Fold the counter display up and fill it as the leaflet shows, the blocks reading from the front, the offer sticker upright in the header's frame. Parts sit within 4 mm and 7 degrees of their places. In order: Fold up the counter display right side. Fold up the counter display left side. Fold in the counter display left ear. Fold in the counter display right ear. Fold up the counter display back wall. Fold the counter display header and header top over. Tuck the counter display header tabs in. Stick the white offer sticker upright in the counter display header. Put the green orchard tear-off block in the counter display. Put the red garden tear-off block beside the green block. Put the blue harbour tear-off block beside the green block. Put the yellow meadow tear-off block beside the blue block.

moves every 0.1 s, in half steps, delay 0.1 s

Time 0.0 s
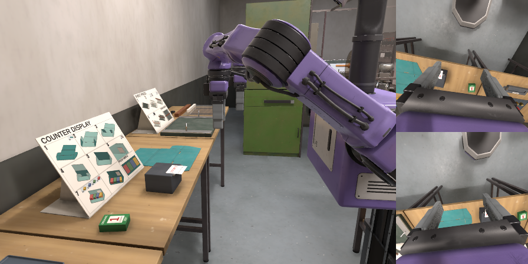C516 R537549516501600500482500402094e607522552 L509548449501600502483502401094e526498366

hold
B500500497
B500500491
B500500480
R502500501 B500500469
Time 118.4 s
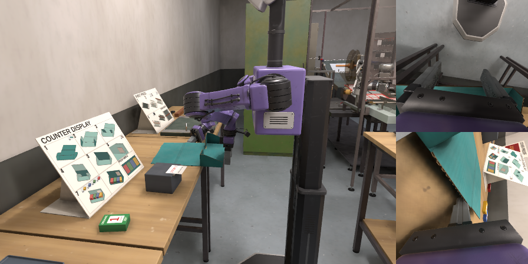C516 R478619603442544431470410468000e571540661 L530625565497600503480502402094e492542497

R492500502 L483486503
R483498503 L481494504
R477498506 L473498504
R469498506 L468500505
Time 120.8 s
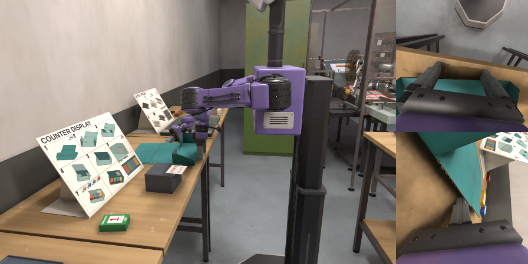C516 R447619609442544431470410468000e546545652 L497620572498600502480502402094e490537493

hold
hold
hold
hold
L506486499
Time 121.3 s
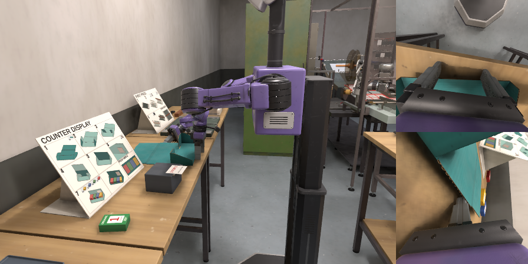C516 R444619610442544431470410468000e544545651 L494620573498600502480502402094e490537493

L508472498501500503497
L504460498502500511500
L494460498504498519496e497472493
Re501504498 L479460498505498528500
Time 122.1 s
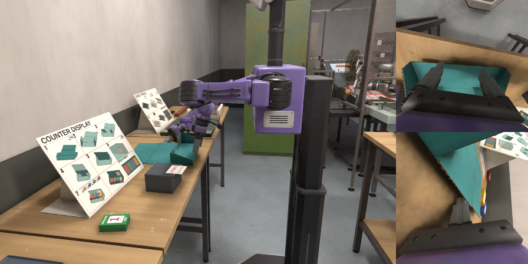C516 R444619610442544431470410467000e544546651 L491611572480598506481502402083e489530491

L458484501507500536500
L463488502507500536500
L467492502507500536500
L472494503507502536500
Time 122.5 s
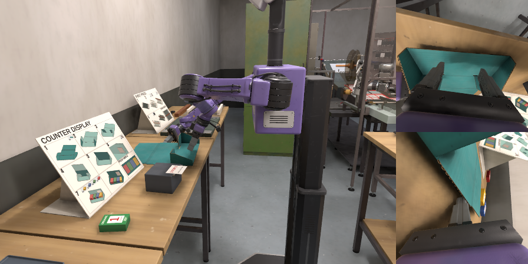C516 R444619610442544432470410468000e544546651 L484608573459590510480502402080e489525492

L474496502507502536500
L479498503507502536500
L479498503509502537500
L478498504509502537500
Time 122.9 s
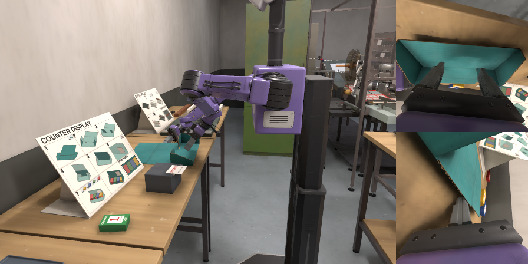C516 R444619610442544432470410468000e544546651 L480607573442580514479502402080e491522495

L476498503509502537500
L475500505507504536500
L476504503507502536500
L475518505504502529500e513524528
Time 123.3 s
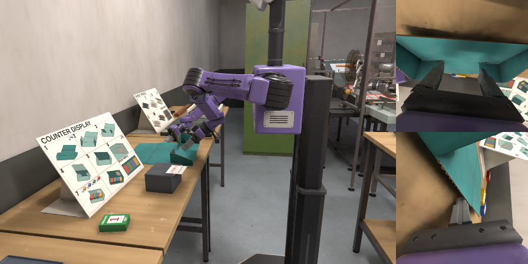C516 R444619610442544432470410468000e544546651 L476607574429568518478502403080e493521500

L475534505504500522500e504546515
L481544504e496564499
L487546501e494564491
Re500502500 L496534499
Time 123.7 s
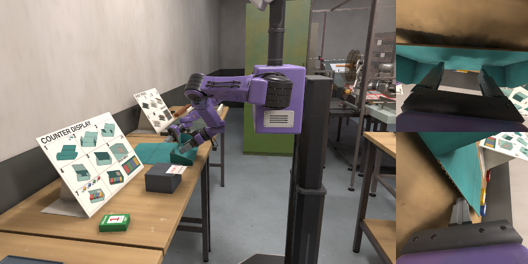C516 R444619610442544432470410468000e544545651 L472612575420556520477502403080e494527504

Le497526493
hold
hold
L501502498
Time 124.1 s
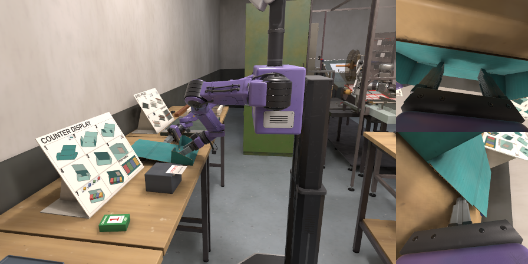C516 R444619610442544432470410467000e545546651 L472615575420556520477501403080e494532503

hold
L500506500
L500512500
L500516500
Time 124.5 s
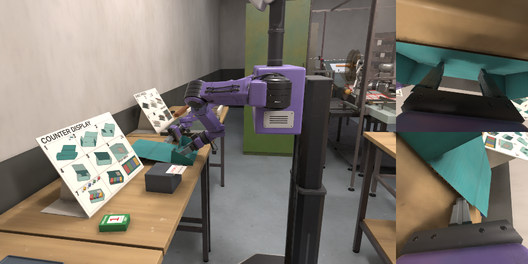C516 R444619610442544432470410467000e545546651 L472616574419556520477501403080e494533503

L500518500
L500518500
L501516498
L499514497
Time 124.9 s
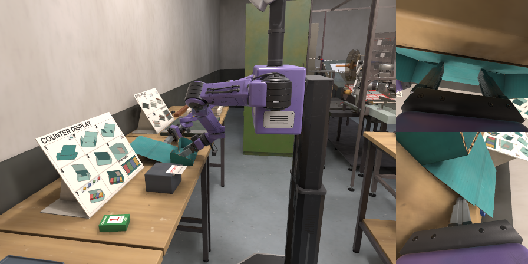C516 R444619610442544432470410467000e545546651 L472617575419555520477502403080e494534503

L499516497
L498518499
hold
L498520499
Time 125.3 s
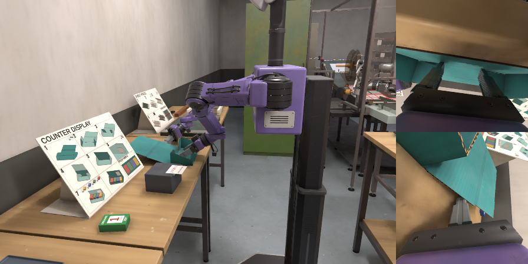C516 R445619610442544432470410467000e544546651 L472617575419554520477502403080e495534504

hold
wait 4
R497500501499496502500
R496498499497494501500
R491496499497490501500
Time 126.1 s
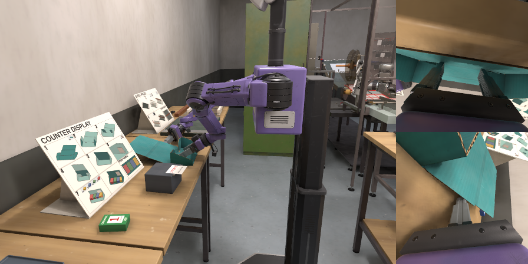C516 R445619610442544432471410467000e544546651 L472617575418554520477502403080e495534504

R491492496497486501500
R491488496497484501500
R493484493497482501500 L498522496
R495480489496482502500
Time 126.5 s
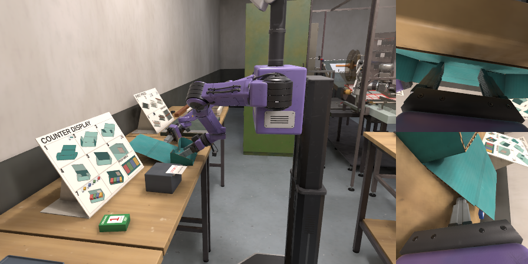C516 R444618610446543427473410467000e542546649 L472617575418554520477502403080e495535504

R496476488496482502500
R497472483493482503500
R498468482493482503500
R502464479492482504500
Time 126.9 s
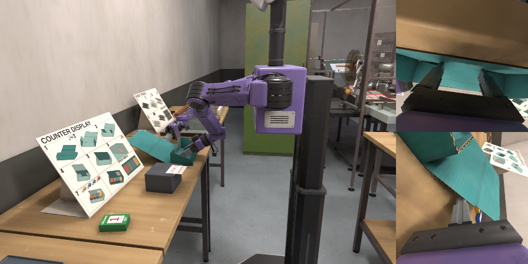C516 R445615609453541422477409465000e540546648 L472617575418554520477502403080e495534504

R505464482492482504500
R509464482491482503500
R514464483491482503500
R517466482491482503500
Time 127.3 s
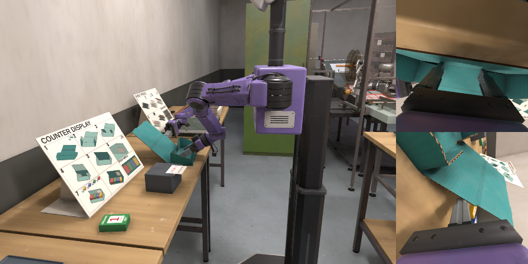C516 R446610607460538417482407467000e539545647 L472617575418554520477502403080e495534504

R520466485491482503500
R524470485491482503500
R526470486492482502500
R529474488492482502500
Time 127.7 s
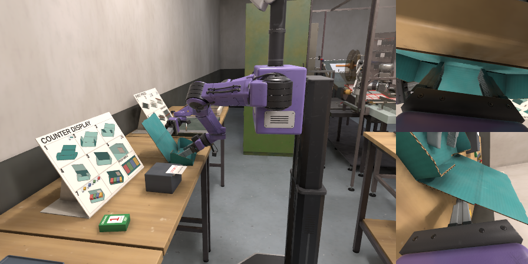C516 R450604604469532411488405470000e539544648 L472617575418554520477502403080e495534504

R531476490490482501500
R533482491489482502500
R534484492489484502500
R533486493489484502500
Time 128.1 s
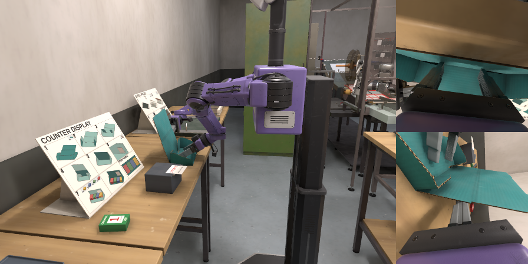C516 R455600603477528407492404474000e540543649 L472617575418554520477502403080e495535504

R533488493490486501500
R531492494493488500500
R525494495494490501500
R516498498
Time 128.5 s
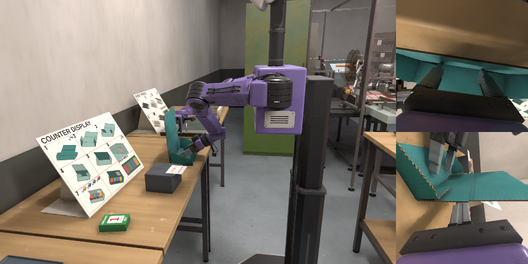C516 R461598601484522404495403478000e542543650 L472617575418554520477502403080e495535504

R506500499497496501500
hold
hold
hold
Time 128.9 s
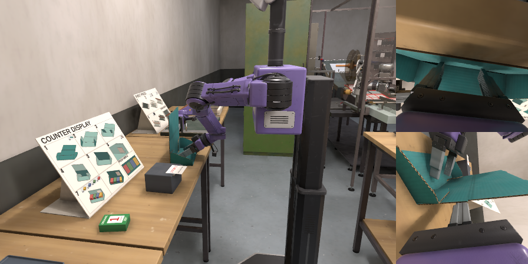C516 R463597601487521403496402480000e543543650 L472617575418554520477502403080e495534504

R498488499498498499519
R499472494498498499540
R498452492498498499540
R498442489497498498540
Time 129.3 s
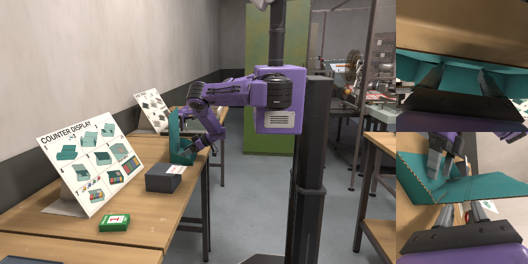C516 R463595600487520403496402480040e543543651 L472617575418554520477502403080e495534504

R496440488496498499540
R497448483497498501515
R497466486499496509500
R501484496502496516500
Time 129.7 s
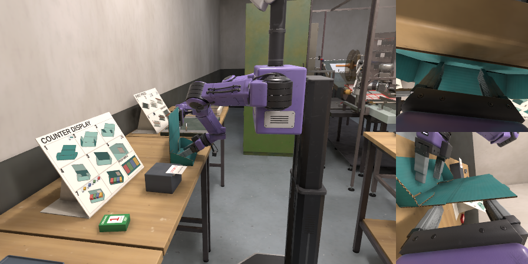C516 R463585599488518402497402482094e545539653 L472617575418554521477502403080e495534504

R504496501501494520500
R506500502502496523500
R507502500502496526500
R508502498502496526500
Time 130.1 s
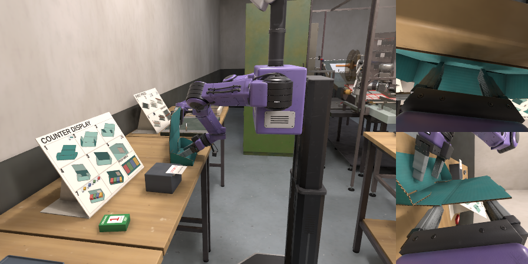C516 R465584598489518402509402481094e546538653 L472617575418554520477502403080e495534504

R507502500502496526500
R507504500503494524500
R507504500503494524500
R509506501503494524500
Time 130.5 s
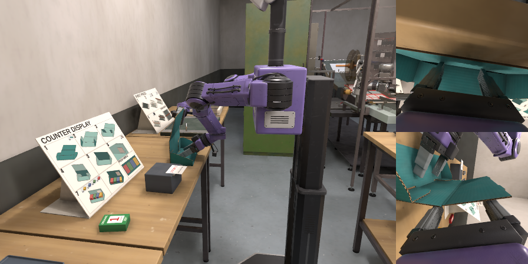C516 R466584598488518402523405480094e548538654 L472617575418554520477502403080e495535504

R509506501502496526500
R509508501502496526500
R509508501502494526500
R507510500503494524500
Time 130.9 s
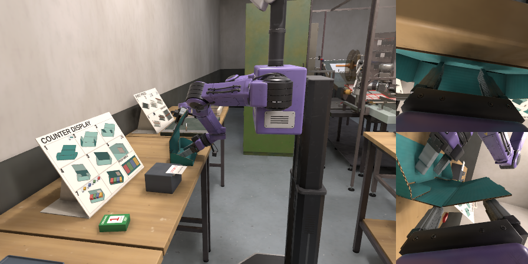C516 R468584597488518402537409479094e550539655 L472617575418554520477502403080e495535504

R507510500503494524500e512510503
R507512500505494525500
R506512502505496525500
R508514503505496525500
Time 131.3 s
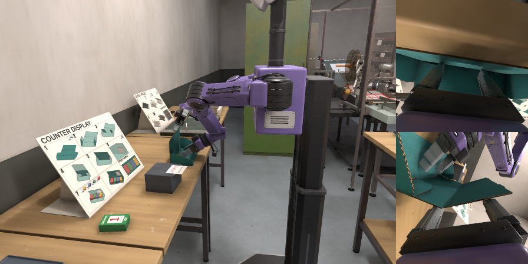C516 R470585597488518402550416479094e552540656 L472617575418554520477502403080e495535504

R506516502503496524500
R506518502502494526500
R506518502502494526500
R505518503504494527500
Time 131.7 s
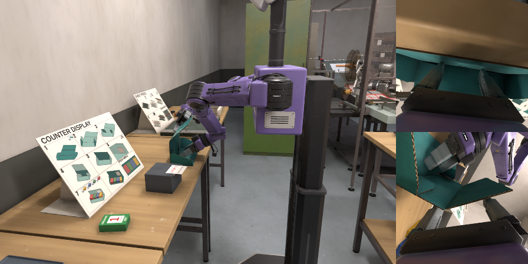C516 R471587597488518402561424478094e553541656 L472617575418554520477502403080e495535504

R505518503503494524500
R505518503504496522500
R502516504502496518500
R501512503502498516500
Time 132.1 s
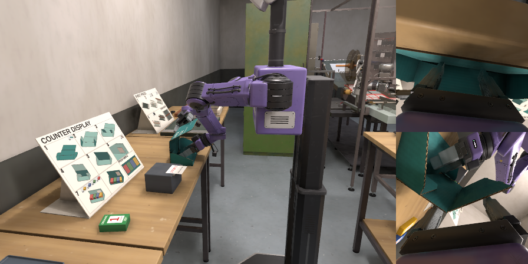C516 R472589597488518402571433479094e554542656 L472617575418554520477502403080e495535504

hold
hold
hold
hold
L498498499499500494500
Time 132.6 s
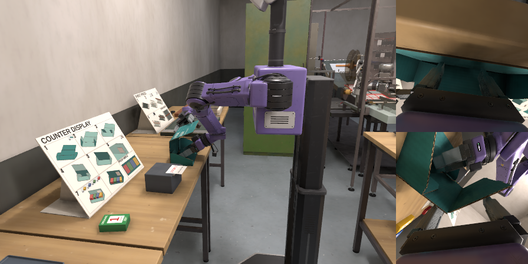C516 R473590597488518402575437479094e554542656 L472617575418554520477502403080e495535504

L503494499499500494483
L514490507499496494500e500502500
L528488516499490497500e507520507
L530490516e503546495
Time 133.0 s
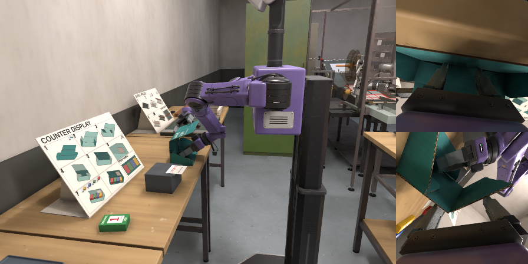C516 R472590597488518402575437479094e554542656 L473617575419555520477501403063e495534504

Le497568476
Le493584457
Le497592447
Le504596447
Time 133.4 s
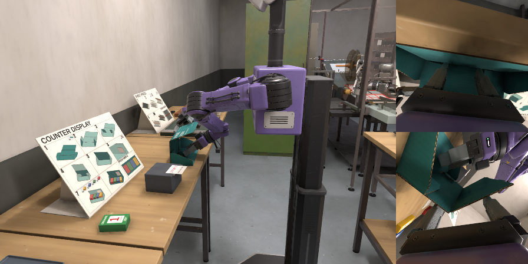C516 R472590597488518402575437479094e554542656 L477615577419556517481501402063e494543501

R500502500 Le515598450
L501500498e525600452
Le535600456
L500500500502500501483e543600461
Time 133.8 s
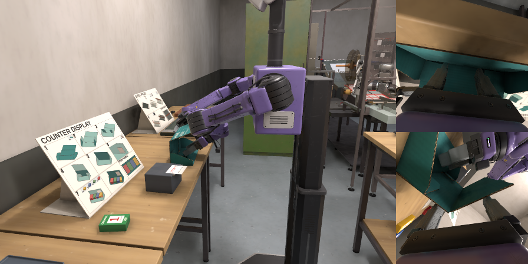C516 R472590597488518402575437479094e554542656 L477615577419556517481501402063e496558493

L515500513501496503500e547576495
L538500533501490503500
L556500550499490502500
L561500560
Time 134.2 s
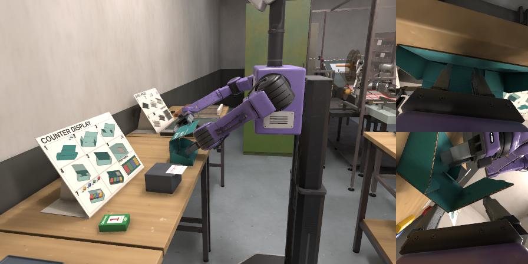C516 R472590597488518402575437479094e554542656 L480615579418556514484502401046e502571490

L551502556e538504562
L539502546
L524504528
hold
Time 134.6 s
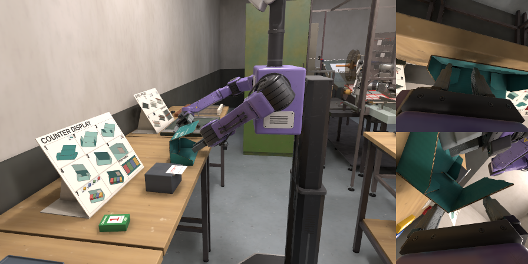C516 R472590597488518402575437479094e554542656 L488616588418556512486501401046e509571502

hold
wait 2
L500502500
L502508501
L502516501
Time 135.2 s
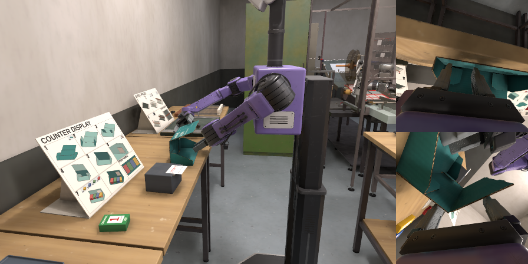C516 R472590597488518402575437479094e554542656 L489616589418556512486501401046e510571503

L502520501
L502522501
L503524499
hold
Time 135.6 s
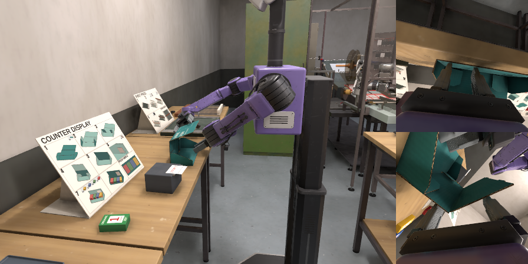C516 R472590597488518402575437479094e554542656 L489617589418555513486502401046e511572504

L498522496
hold
hold
L493522496499498494500
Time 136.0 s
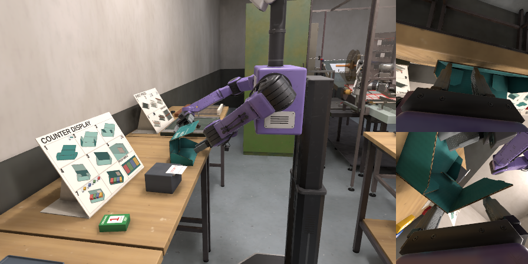C516 R473590597488518402575437479094e554542656 L490617590417554513485502401046e512572504

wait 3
R498504503502498504500
R498506503503498507500
R499508504503498509500
R499512504504498512494
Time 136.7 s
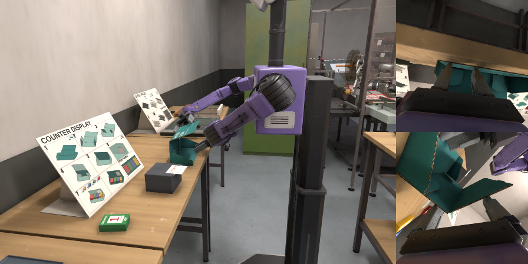C516 R473590597488519402576439479094e554542656 L490617590417554513485502401046e512572504

R499518504504498515500
R498522503507496519495
R493528503509496518500
R493534503512496515491
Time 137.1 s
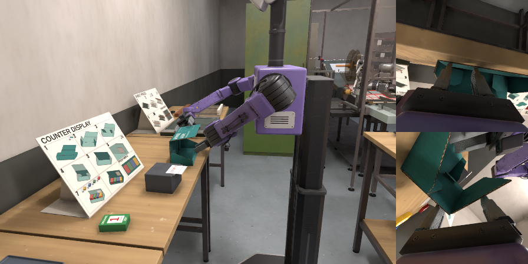C516 R473592597488520403582446479083e554543656 L490617590417554513485502401046e512572504

R489534502514496514500
R490536501517496511490
R487530501517496511500
R489528502517496511490
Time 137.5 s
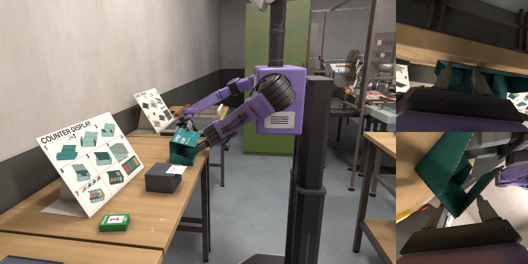C516 R472597598488526404586455476065e553543656 L490617590417554513485502401046e512572504

R486522503514494514500
R491520503512494515490
R489516502510494517492
R492514502510494517490
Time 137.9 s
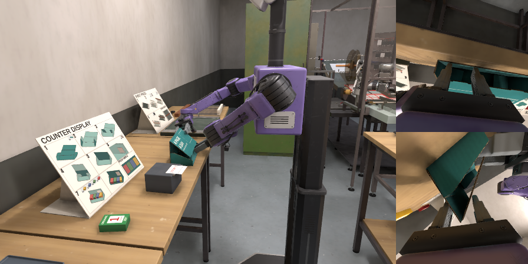C516 R470600598488533406590464476048e551543655 L490617590417554513485502401046e512572504

R491512503510494517490
R492512502510492517493
R492510502509494516500
R492508502507494514490
